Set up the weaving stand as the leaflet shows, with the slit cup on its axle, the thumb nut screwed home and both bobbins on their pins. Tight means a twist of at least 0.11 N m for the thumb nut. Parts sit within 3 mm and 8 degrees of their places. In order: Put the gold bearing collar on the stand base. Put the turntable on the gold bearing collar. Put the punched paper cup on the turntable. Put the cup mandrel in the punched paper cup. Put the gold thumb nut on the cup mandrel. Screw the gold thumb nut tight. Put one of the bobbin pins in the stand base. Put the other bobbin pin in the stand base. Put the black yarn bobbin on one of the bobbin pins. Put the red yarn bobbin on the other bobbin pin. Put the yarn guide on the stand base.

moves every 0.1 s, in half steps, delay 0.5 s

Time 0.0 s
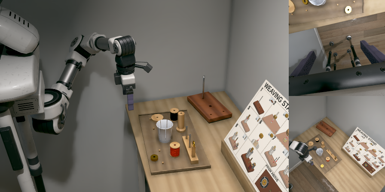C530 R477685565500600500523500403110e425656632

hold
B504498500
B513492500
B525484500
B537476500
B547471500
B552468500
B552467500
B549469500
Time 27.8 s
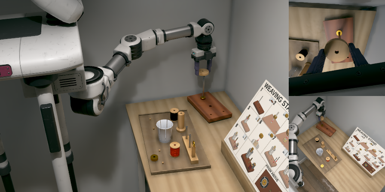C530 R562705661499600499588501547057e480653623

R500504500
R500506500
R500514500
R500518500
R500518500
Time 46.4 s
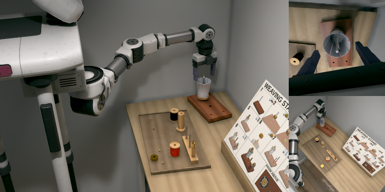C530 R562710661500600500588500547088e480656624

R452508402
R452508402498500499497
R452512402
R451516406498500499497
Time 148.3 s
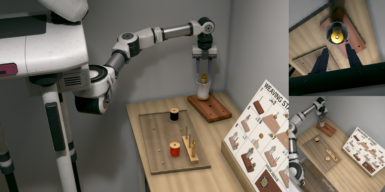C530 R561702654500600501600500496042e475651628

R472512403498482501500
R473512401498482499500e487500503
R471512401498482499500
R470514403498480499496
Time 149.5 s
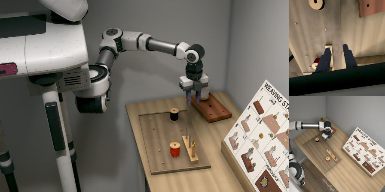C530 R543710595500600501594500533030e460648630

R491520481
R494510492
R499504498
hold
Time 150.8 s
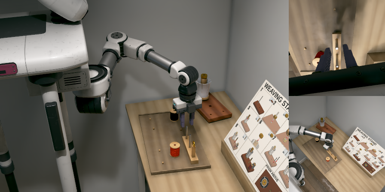C530 R536725578500600501594500535030e464652631

R500500500
hold
hold
hold
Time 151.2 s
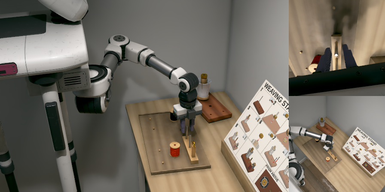C530 R536732578500600500593500535029e465656631

R500500500500500500497
hold
hold
R500500500500500500494
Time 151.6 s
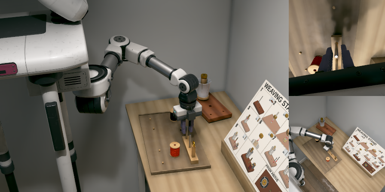C530 R536733578500600500593500536023e465656631

R500500500500500500494
R500500500500500500494
R500500500500500500494
R500500500500500500496
R500500500500500500497
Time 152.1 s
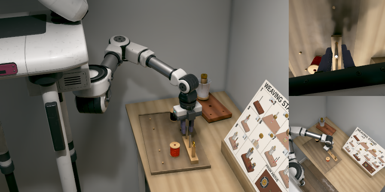C530 R536733578500600500593500536022e465656631

hold
hold
R500500500500500500497
hold
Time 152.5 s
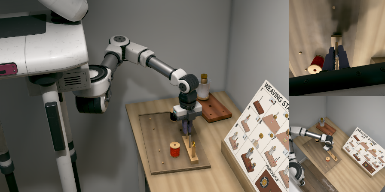C530 R536733578500600500593500536010e465656631

hold
R500492500
R500484500
R500472500
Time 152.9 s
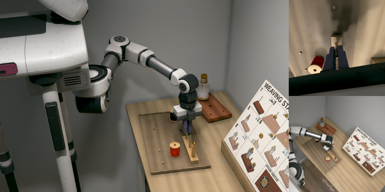C530 R536733578500600500593500536007e465656631

R501462502
R511446513
R524440527
R545458549
R562484569
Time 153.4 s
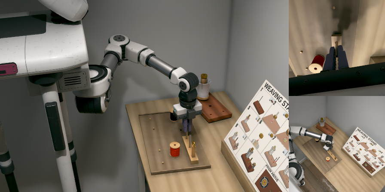C530 R536731578500600500593500536007e465655631

R570498579
R571500581
R569500581
R570502579
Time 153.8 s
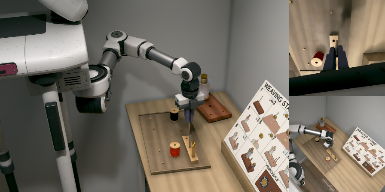C530 R539720582500600500593500535007e464651630

R570502577
R572502580
R572502580
R570502579
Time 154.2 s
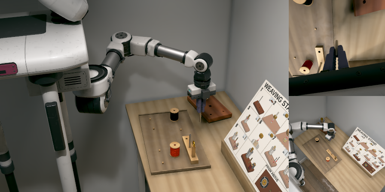C530 R554719598500600500593500536007e469652630

R562508571
R554514560
R540522544
R527526530
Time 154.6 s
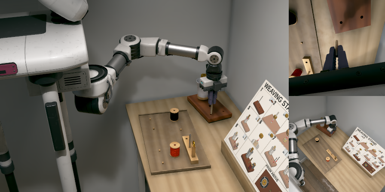C530 R568719614500600500593501536007e478654627

R518524519
R511514511
R505506504
hold
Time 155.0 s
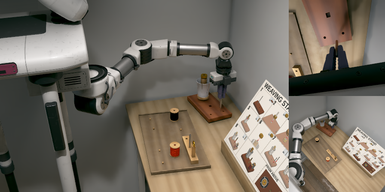C530 R580721628500600500593501536007e489658622

hold
R500502500
R502506501
R502512501
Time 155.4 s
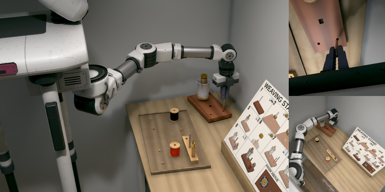C530 R584725632500600500593500535007e494661620

R502514501
R502514501
R502514501
R500512500
R500510500
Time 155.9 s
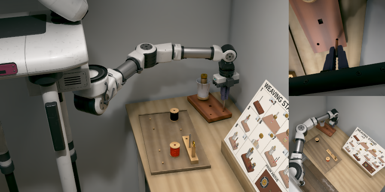C530 R584726632500600500593500536007e494662620

R500510500
R500512500
R500508500
R500504500
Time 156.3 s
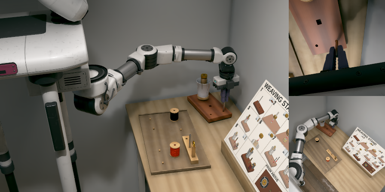C530 R584729632500600500593500536007e495663620

hold
hold
hold
R502502501
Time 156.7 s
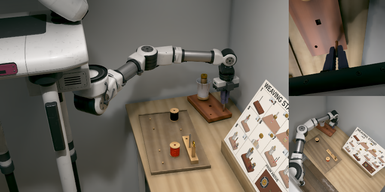C530 R584731632500600500593500535007e495664620

R502504501
R500508500
R500510500
R500512500
R500510500
R500508500
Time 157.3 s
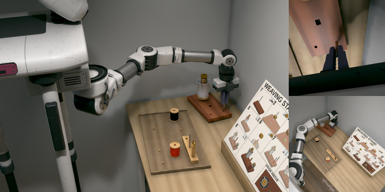C530 R584731632500600500593500536007e495664620

R502510501
hold
hold
R500512500
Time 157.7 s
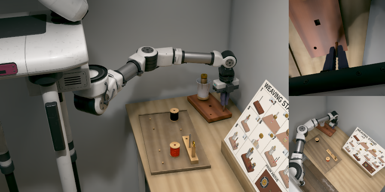C530 R584733632500600500593500536007e495665620

R500514500
R500516500
R502520501
R500522500
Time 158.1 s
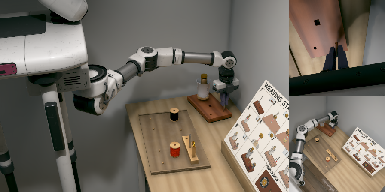C530 R584733632500600500593500536007e495666619

R500524500
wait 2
R500522500
R500516500
R500510500
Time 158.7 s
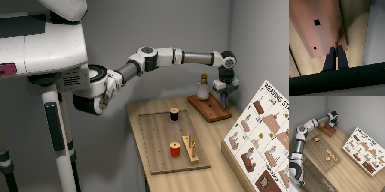C530 R584733632500600501593500536007e495666619

R500504500
R500500500
R500498500
R500496500
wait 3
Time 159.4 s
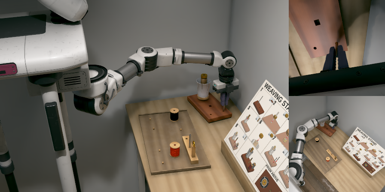C530 R584733632500600500593500536007e495665620

R500502500
R500504500
R500506500
R500506500
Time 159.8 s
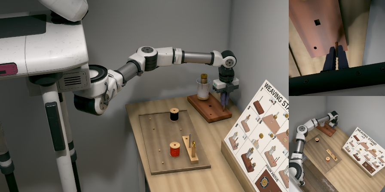C530 R584732632500600500593500536007e495665620

hold
hold
R500504500500500500519
hold
hold
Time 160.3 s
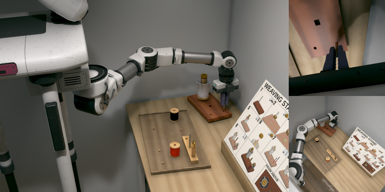C530 R584733632500600500593500536007e495665620

hold
hold
hold
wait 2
R500488500
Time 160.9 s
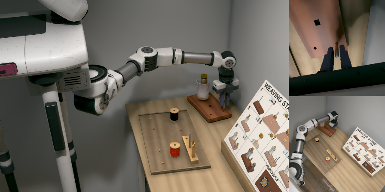C530 R584733632500600500593500536023e495665620

R500470500
R499440496
R495422488
R475438462
R454470432
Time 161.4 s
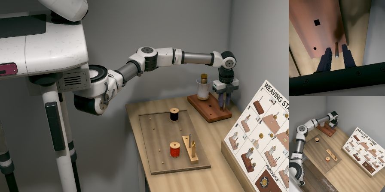C530 R584733632500600500593500536026e495666620

R443492414
R441498411
R441500411
R439500411e461496514
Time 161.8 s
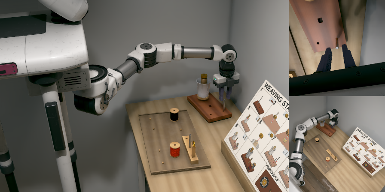C530 R584723631500600501593500536026e494660620

R441500411
R441500412
R442498410
R442500410
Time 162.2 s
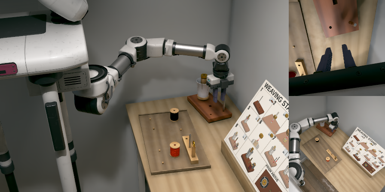C530 R573719615500600501593499535026e483655625

R442500410
R441502412
R446506417
R451512427
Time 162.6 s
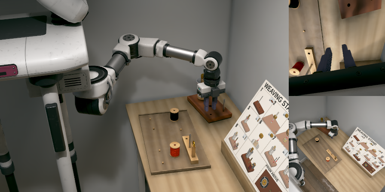C530 R561718597500600501593499535026e476653627

R460520441
R468526458
R479522471
R486514482
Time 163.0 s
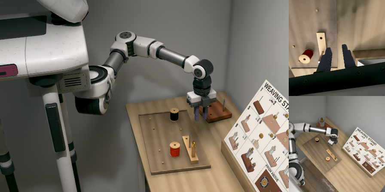C530 R549718578500600501593499536026e474650628

R494506492
R499502498
hold
hold
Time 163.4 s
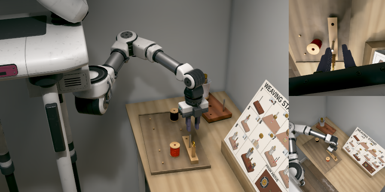C530 R540722566500600501593499536026e475650627

R500508500
R500518500
R500532500
R498538499
R498534499
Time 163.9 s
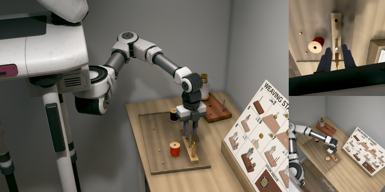C530 R538724564500600500593500536026e476651627

R498524499
R502514501
hold
R500500500
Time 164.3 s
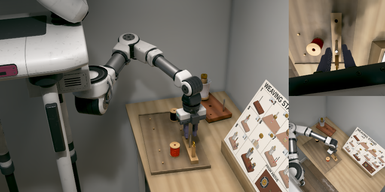C530 R538729564500600500593500536026e476653627

hold
hold
hold
R500500500500500500494
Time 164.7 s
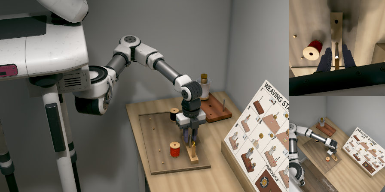C530 R538733564500600500593500536026e477655627

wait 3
R500500500500500500494
hold
R500500500500500500495
hold
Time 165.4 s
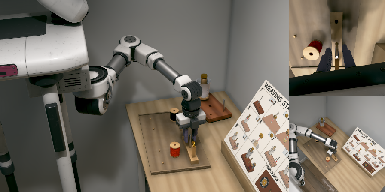C530 R538733564500600500593500536026e477655627

R500500500500500500497
hold
hold
hold
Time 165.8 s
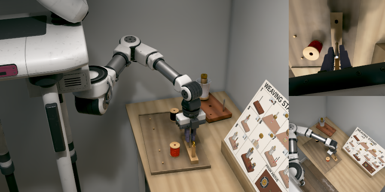C530 R538733564500600500593500536014e477655627

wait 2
R500494500
R500486500
R500474500
R499462502
R507446512
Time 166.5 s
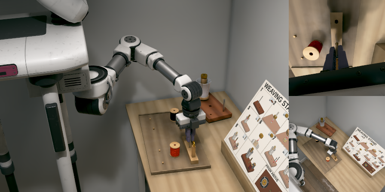C530 R538733564500600500593500536007e477655627

R515438529
R526454557
R536482580
R545498593
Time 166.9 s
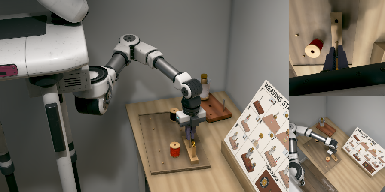C530 R538729564500600500593500536007e477654627

R547502594
R547500594
R547502594
R547502596
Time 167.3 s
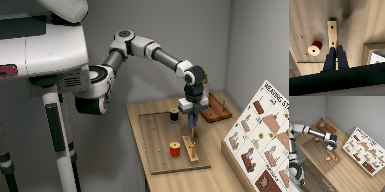C530 R542719572500600500593500536007e473649627

R545502593
R545502593
R544502591
R540508581
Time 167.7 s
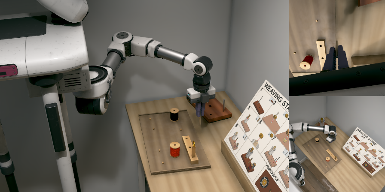C530 R552719591500600500593500536007e470651629

R534514567
R524522548
R516526531
R510522517
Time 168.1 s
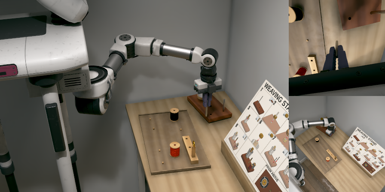C530 R561720611500600500593500536007e472654629

R506514510
hold
R499502502
R500500500
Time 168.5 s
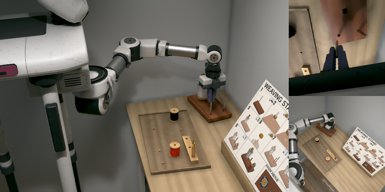C530 R567723623500600500593500536007e477657628

hold
hold
R500502500
R500506500
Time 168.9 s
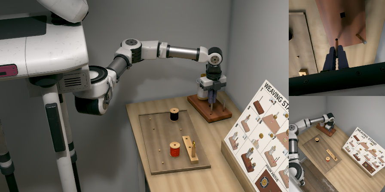C530 R568726625500600500593500536007e478659627

R500512500
R498514501
R498514501
R500512500
R500512500
R500510500
R500510500
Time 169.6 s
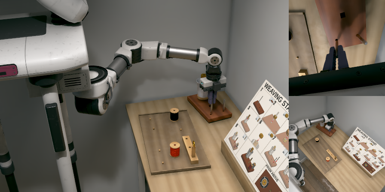C530 R568727625500600500593500536007e478660627

R500508500
R500506500
R500504500
hold
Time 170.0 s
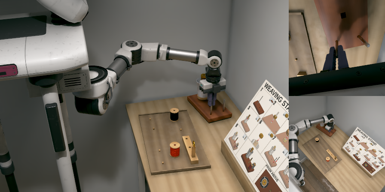C530 R568730626500600500593500535007e478661628

hold
hold
R500502500
R500504500
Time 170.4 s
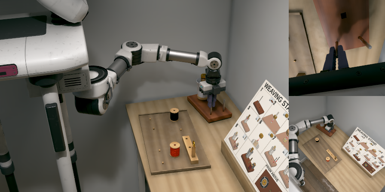C530 R568731626500600500593500535007e478662628

R500506500
R500508500
R500510500
R500510500
R500510500
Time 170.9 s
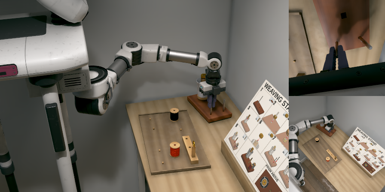C530 R568732626500600500593500536007e478662628

R500512500
hold
hold
R500512500500500500519
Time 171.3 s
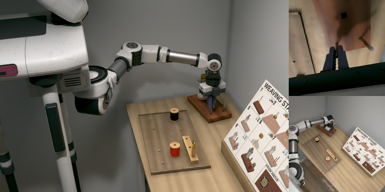C530 R568733626500600500593500536007e479663628

hold
hold
hold
hold
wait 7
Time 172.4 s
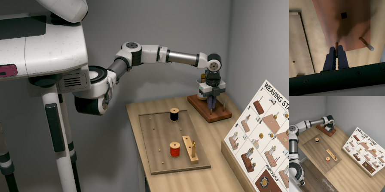C530 R568733626500600501593499536007e478663628

hold
R500488500500500500503
R500470500500500500512
R500444500
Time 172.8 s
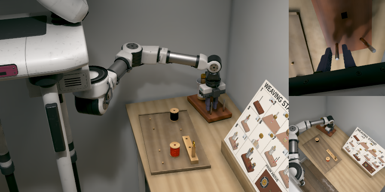C530 R568735625500600500593500536026e478664628

R492430500500500500519
R461444498
R426472497499500502505
R404494497
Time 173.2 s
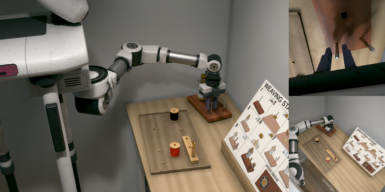C530 R568733626500600500593500536026e478663628

R400504494498500499506
R400508494
R402508494499500502503e404502509
R412516495499500502500
